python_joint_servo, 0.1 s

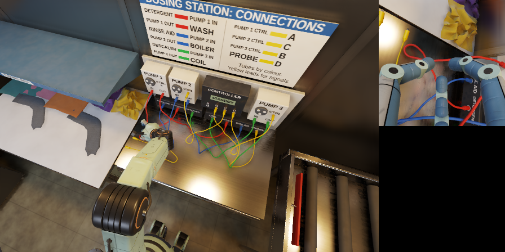R joints -11 17 109 -102 -39 130, 519 262 1079, 33 71 -62, 93 -16 32, 23, tips 0 -20 147, 17 10 146, -17 10 147. Torso joints 280. Base. Camera 199 -141 1909, 44 20 -88, 38 -93 -2
arm.servo_j([-0.188, 0.305, 1.907, -1.784, -0.688, 2.270])
arm.gripper.move(0.023)
arm.move_thumb(0.000, -0.020, 0.147)
arm.move_index(0.017, 0.010, 0.146)
arm.move_middle(-0.017, 0.010, 0.147)
torso.move(0.280)
base.move(0.000, 0.000, 0.000)

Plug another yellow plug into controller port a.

arm.servo_j([-0.250, 0.384, 1.836, -1.887, -0.706, 2.280])
arm.gripper.move(0.024)
arm.move_thumb(0.000, -0.020, 0.146)
arm.move_index(0.016, 0.009, 0.146)
